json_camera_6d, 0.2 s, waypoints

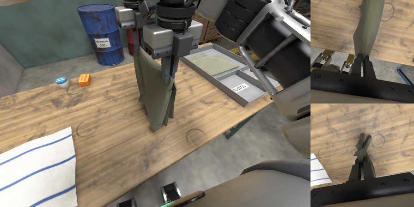R -58 -201 428, 0 66 75, 89 -35 30, 8. L 35 -71 314, 0 66 75, 89 -35 30, 7. Base. Head -17 49. Camera 467, 0 -66 -75
{"right": {"position": [-0.058, -0.201, 0.428], "rotation": [-0.462, -0.665, 0.587, 0.887, -0.348, 0.304], "gripper": 0.008}, "left": {"position": [0.035, -0.071, 0.314], "rotation": [-0.460, -0.667, 0.586, 0.888, -0.346, 0.303], "gripper": 0.007}, "base": [0.000, 0.000, 0.000], "head": [-0.301, 0.851]}

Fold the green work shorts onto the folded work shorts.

{"right": {"position": [-0.058, -0.201, 0.428], "rotation": [-0.461, -0.665, 0.587, 0.887, -0.348, 0.303], "gripper": 0.007}, "left": {"position": [0.035, -0.071, 0.313], "rotation": [-0.460, -0.667, 0.587, 0.888, -0.346, 0.303], "gripper": 0.007}, "base": [0.000, 0.000, 0.000], "head": [-0.301, 0.851]}
